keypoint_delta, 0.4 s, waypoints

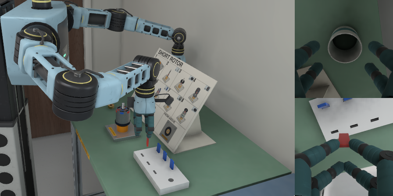R 14 548 916, 0 100 -1, 14 -1 -99, 11, tips 19 -13 131, 19 14 131, -19 6 128, -19 -6 128. L 170 597 1516, 0 100 0, 100 0 10, 66, tips 19 42 131, 19 -41 131, -19 -41 131, -19 41 131. Base. Camera 677, 2 42 91, 100 -5 0

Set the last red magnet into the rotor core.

R454446626509500486487499510t500513495i500480491m500490495r500510495 L500500500496500500505500501t500500500i500500500m500500500r500500500 B500500500
